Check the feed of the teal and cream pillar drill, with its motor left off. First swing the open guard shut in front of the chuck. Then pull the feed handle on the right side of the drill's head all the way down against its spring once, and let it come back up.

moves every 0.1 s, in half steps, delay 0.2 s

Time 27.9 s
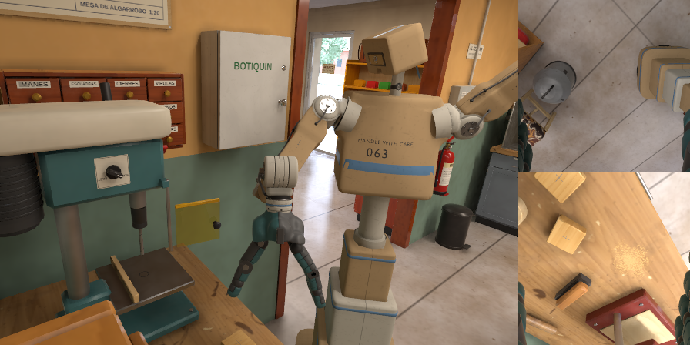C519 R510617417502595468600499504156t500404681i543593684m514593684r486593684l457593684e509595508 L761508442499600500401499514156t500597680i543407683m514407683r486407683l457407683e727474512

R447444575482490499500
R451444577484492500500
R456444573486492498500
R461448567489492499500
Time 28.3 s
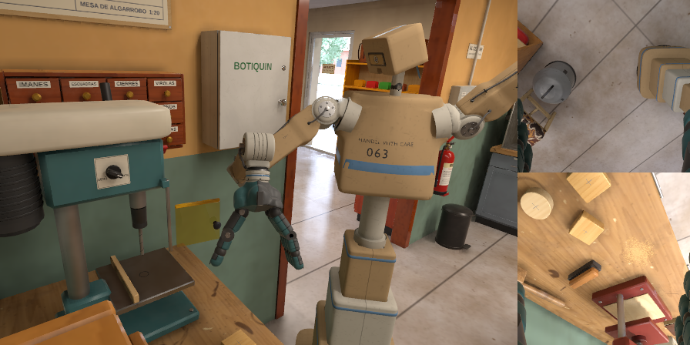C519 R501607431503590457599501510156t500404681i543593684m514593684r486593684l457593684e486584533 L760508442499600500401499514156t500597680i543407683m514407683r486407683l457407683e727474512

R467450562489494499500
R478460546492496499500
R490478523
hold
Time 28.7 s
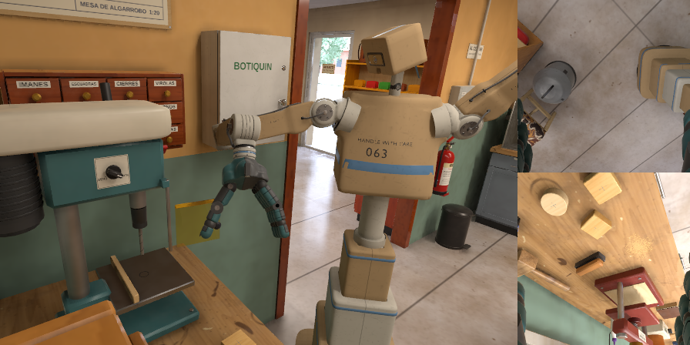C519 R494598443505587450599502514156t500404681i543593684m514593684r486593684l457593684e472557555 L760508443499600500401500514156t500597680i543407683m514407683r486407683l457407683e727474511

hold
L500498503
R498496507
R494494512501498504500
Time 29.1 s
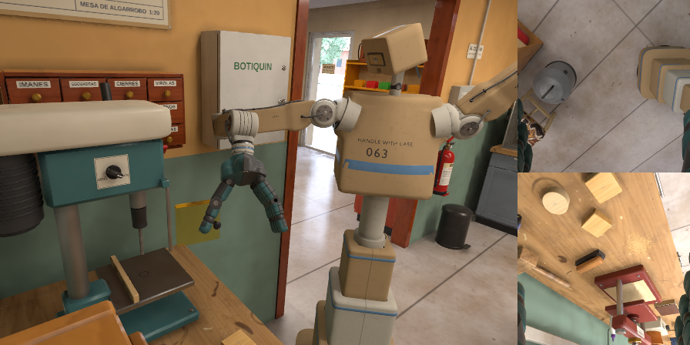C519 R494597443506587450599501514156t500404681i543593684m514593684r486593684l457593684e472556556 L760508442500600500401500514156t500597680i543407683m514407683r486407683l457407683e727474511

R489490519501492512500
R483488526504488518500
R476486534506484523500 L500500503
R472484542511480530500
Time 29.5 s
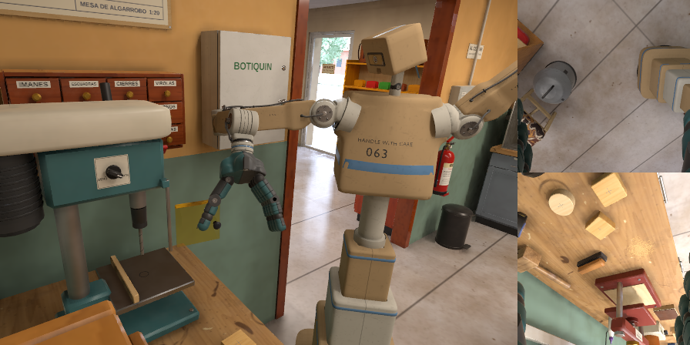C519 R492596446502588452598508519156t500404681i543593684m514593684r486593684l457593684e471550558 L760508442499600500401500514156t500597680i543407683m514407683r486407683l457407683e727474511

R472482548514474534500
R473478552516470536500
R475478555518468539500
R479478557521468539500
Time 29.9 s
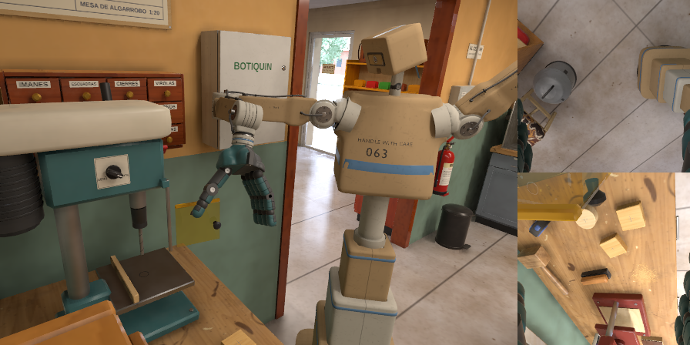C519 R486593455489590459587529539156t500404681i543593684m514593684r486593684l457593684e472533562 L760508442500600500401500514156t500597680i543407683m514407683r486407683l457407683e727474511

R482478555524466537500
R485480552526468533500e516434498
R488482550526470530500e520430497
R490486549524472527500e527434492
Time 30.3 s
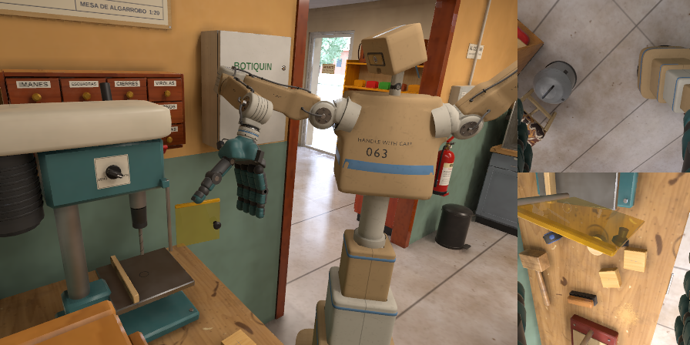C519 R482590465472591469564542565156t500404681i543593684m514593684r486593684l457593684e475515563 L760508442499600500401500514156t500597680i543407683m514407683r486407683l457407683e727474511

R492486542523476523500e524438491
R496488537518482516500e525448490
R498492527513488510500e521460491
R496494518508494507500e513470494
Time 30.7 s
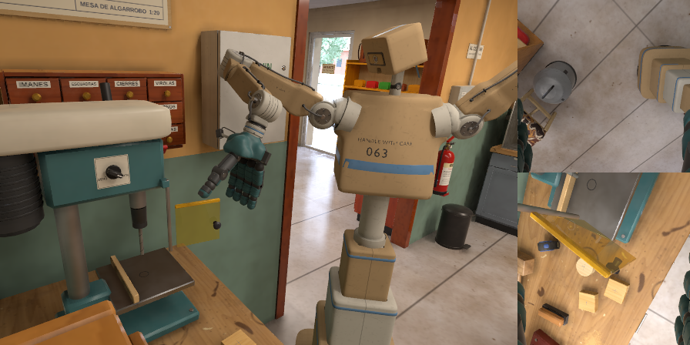C519 R481588472461589478543539582156t500404681i543593684m514593684r486593684l457593684e480503562 L760508442499600500401500514156t500597680i543407683m514407683r486407683l457407683e727474511

Re508482494
R496496508500500500500e505488496
hold
R497496510
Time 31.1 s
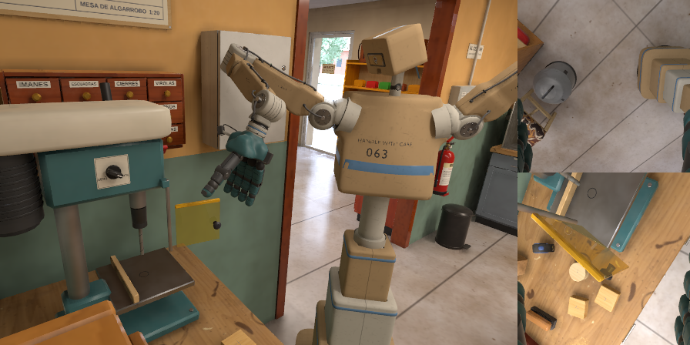C519 R481588473459589479539537584156t500404681i543593684m514593684r486593684l457593684e481501561 L760508442499600500401500514156t500597680i543407683m514407683r486407683l457407683e727474511

R497498510500500500500t500503500i500497500m500497500r500497500l500497500
R491510512503498500500t500505500i500495500m500495500r500495500l500495500
R486522514505498503500t500508500i500492500m500492500r500492500l500492500
R483534514507498505500t500511500i500489500m500489500r500489500l500489500
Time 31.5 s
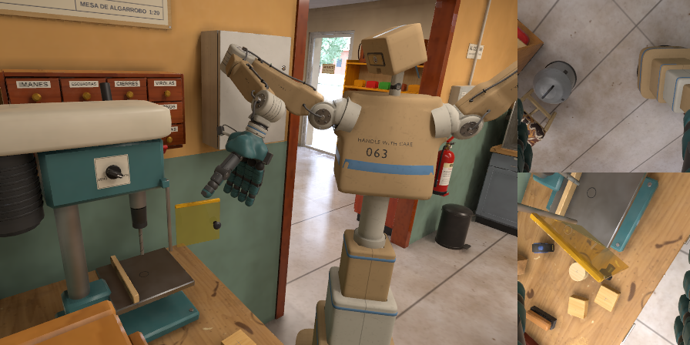C519 R480589474459589480539537585156t500406681i543590684m514590684r486590684l457590684e482500561 L760508442499600500401500514156t500597680i543407683m514407683r486407683l457407683e727474511

R484540512507498505500t500504501i500499500m500499500r500499500l500499500
R484542512508500504500t500500499i500500499m500500499r500500499l500500499
R484538515509500505500t500503499i500496500m500496500r500496500l500496500
R482528516508500507500t500509499i500489500m500489500r500489500l500489500
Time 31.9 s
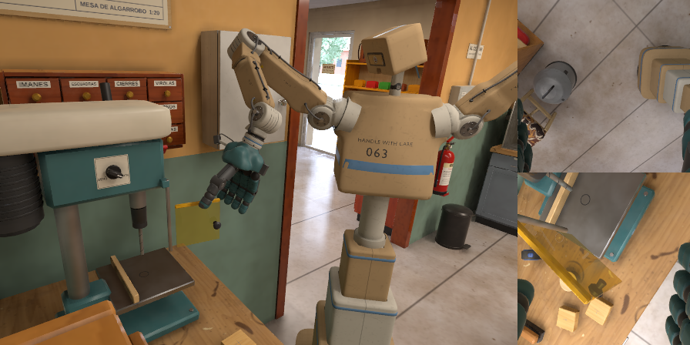C519 R476598476456588485537534587146t500413681i543585684m514585684r486585684l457585684e491487549 L760508442500600500401500514156t500597680i543407683m514407683r486407683l457407683e727474511

R480518523506502508500t500510499i500488500m500488500r500488500l500488500
R478506533507506509500t500510500i500489500m500489500r500489500l500489500
R474498541507512512500t500511500i500489500m500489500r500489500l500489500
R468496546507516515500t500499500i500489500m500489500r500489500l500489500
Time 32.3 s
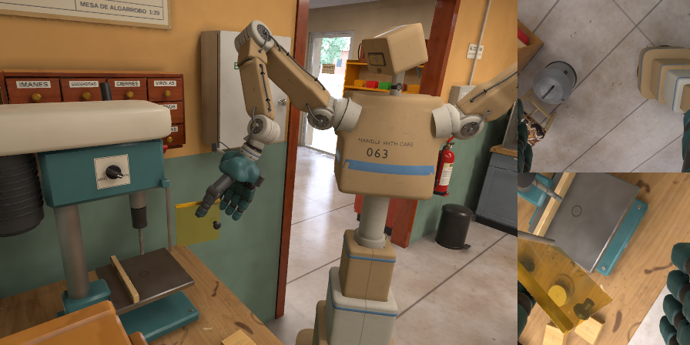C519 R471603481449586492537531588123t500423681i543571684m514571684r486571684l457571684e495485542 L761508442499600500401499514156t500597680i543407683m514407683r486407683l457407683e727474511

R463498547505516516500t500501500i500500499m500500499r500500499l500500499
R457498542504514515500t500509501i500498500m500498500r500498500l500498500
R450498537503514513500t500520501i500496500m500496500r500496500l500496500
R443498527501512512500t500529500i500490501m500490501r500490501l500490501 L497496505
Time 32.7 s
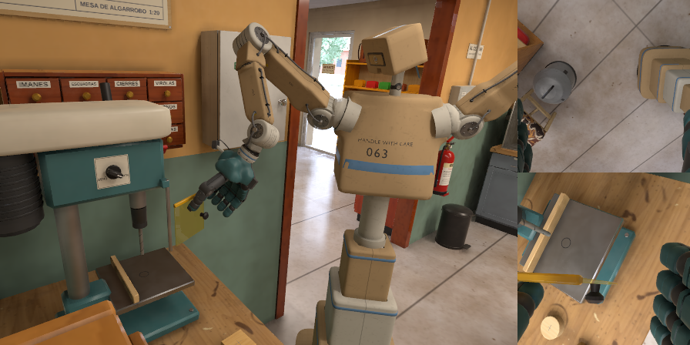C519 R465603488440580500542532585116t500425681i543566683m514566683r486566683l457566683e492487543 L761508442499600500401499514156t500597680i543407683m514407683r486407683l457407683e727474511

R441500519500508510500t500526499i500489500m500489500r500489500l500489500
R445498511501504507500t500523498i500487500m500487500r500487500l500487500
R452496504499502506500t500492499i500501500m500501500r500501500l500501500
R462496500i500504500m500504500r500504500l500504500
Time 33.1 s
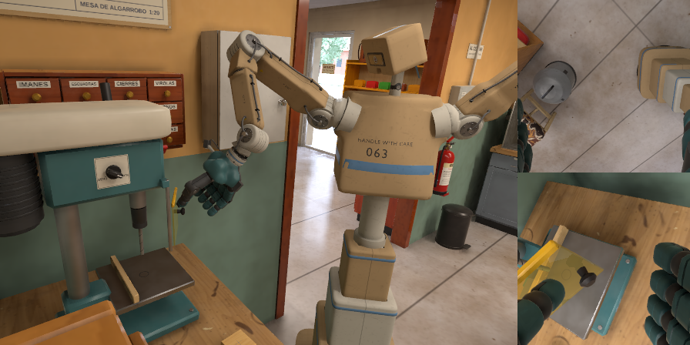C519 R451604492435576504545534582074t500454681i543553684m514553684r486553684l457553684e488493546 L760508442499600500401499514156t500597680i543407683m514407683r486407683l457407683e727474511

R470496498500500503500
R478494497
R484494500498498501500
hold
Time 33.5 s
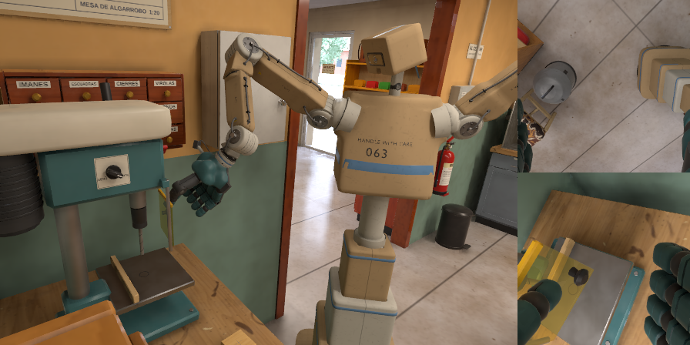C519 R445604490434575504545535582092t500441681i543558684m514558684r486558684l457558684e487494545 L760508442499600500401500514156t500597680i543407683m514407683r486407683l457407683e727474511

hold
R499496506
hold
R505488503
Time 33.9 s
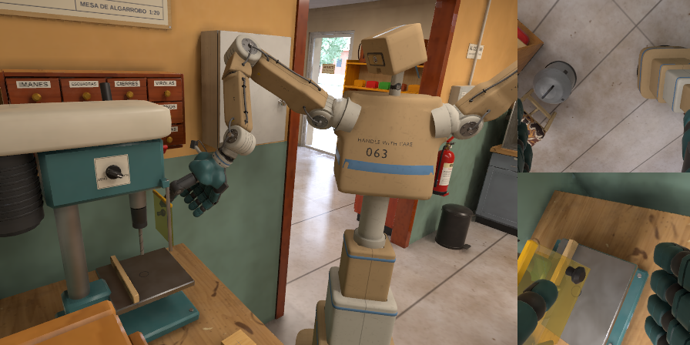C519 R444604490434575503544536582094t500439681i543559684m514559684r486559684l457559684e486495546 L760508442499600500401500514156t500597680i543407683m514407683r486407683l457407683e727474511

R523462507502502503500t500499500
R541434513505502506500
R548416516507502505500
R548408518507504505500
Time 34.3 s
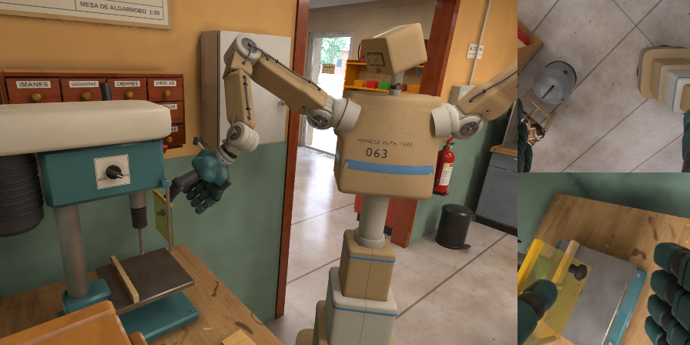C519 R449597490432573505544535583094t500439681i543559684m514559684r486559684l457559684e485495551 L760508442500600500401500514156t500597680i543407683m514407683r486407683l457407683e727474511

R540402519508504507500
R532400518506502508500
R525398519505502506500
R518398519507504505500
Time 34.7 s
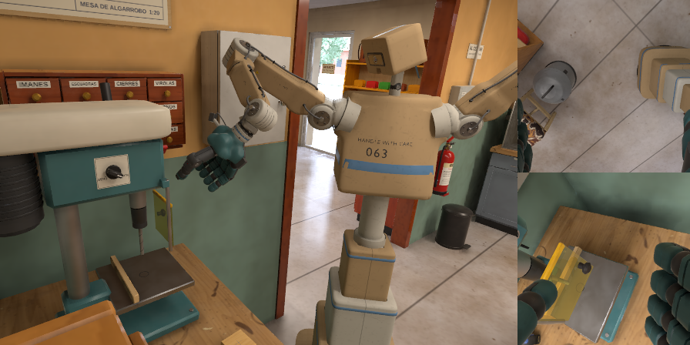C519 R458577492430571509544533584094t500438681i543559684m514559684r486559684l457559684e483498560 L760508442499600500401499514156t500597680i543407683m514407683r486407683l457407683e727474511

R509396521508504507500
R503394520506504508500
R496394518504502505500
R484394518504502505500
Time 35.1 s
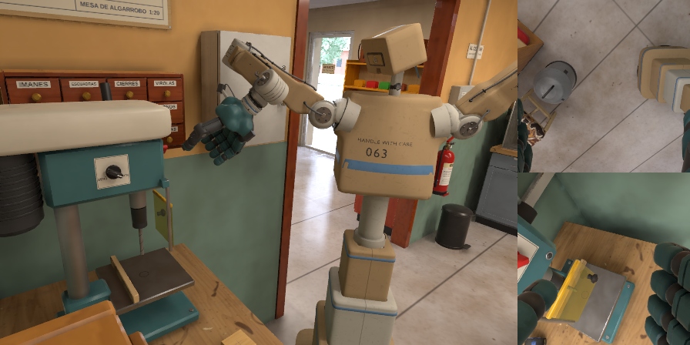C519 R462553494427567513544531585095t500438681i543559684m514559684r486559684l457559684e484495563 L760508442500600500401500514156t500597680i543407683m514407683r486407683l457407683e727474511

R470400516504502505500
R457404513504502505500
R446410512504500505500
R436416510
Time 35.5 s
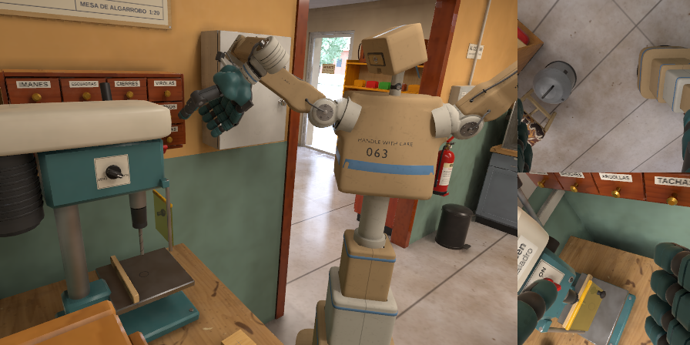C519 R457534495427566515544529585095t500438681i543559684m514559684r486559684l457559684e487492566 L760508442499600500401499514156t500597680i543407683m514407683r486407683l457407683e727474511

R424430507501500504500
R414440504
R407454502501500504500
R407466502
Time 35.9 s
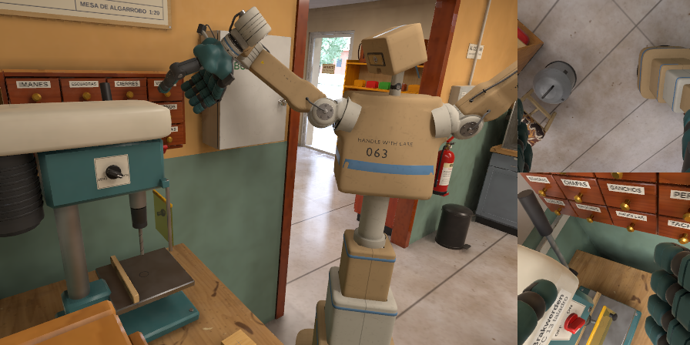C519 R441519495426565516543528585095t500438681i543559684m514559684r486559684l457559684e488490567 L760508442499600500401499514156t500597680i543407683m514407683r486407683l457407683e727474511

R415478499
R425486498
R435492498500498503500
R446494499
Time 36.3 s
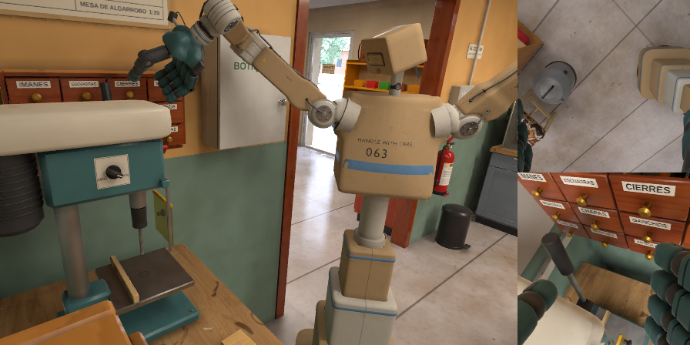C519 R421515494426565517544528586095t500438681i543559684m514559684r486559684l457559684e491486563 L760508442500600500401500514156t500597680i543407683m514407683r486407683l457407683e727474511

R470496501
hold
R501496504
hold
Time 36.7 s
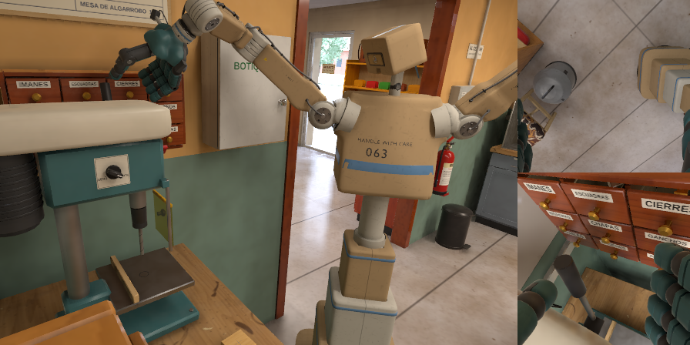C519 R415515494425565516543528586095t500438681i543559684m514559684r486559684l457559684e492485561 L760508442500600500401500514156t500597680i543407683m514407683r486407683l457407683e727474511

R498500504
R482508494
R464516487
R456522489
